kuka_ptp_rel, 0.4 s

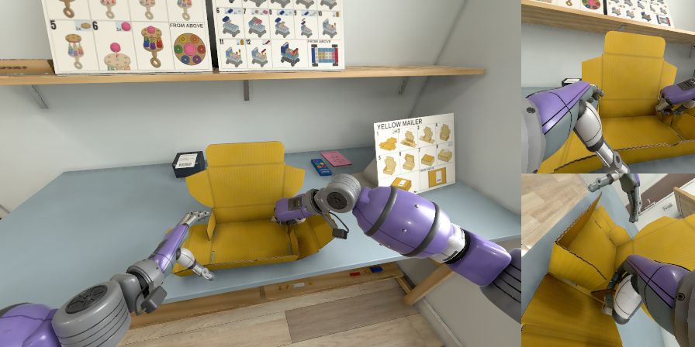R joints 78 49 -56 107 68 -54 -39, 539 -122 34, 36 -7 -93, 20 98 1, 0, tips 16 37 106, 20 52 104, 6 46 62, -10 44 56. L joints 59 65 -64 137 -13 -43 117, 458 93 85, 36 -62 -70, -93 -15 -34, 96, tips 15 27 114, 21 -121 115, 4 -121 116, -13 -122 112. Torso joints 363. Base. Head -6 35. Camera 192 -8 479, 81 -8 -58, -10 -100 0

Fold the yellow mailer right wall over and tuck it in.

L: PTP_REL {A1 0.65, A2 -0.29, A3 -0.14, A4 -0.93, A5 1.41, A6 0.58, A7 -0.35}
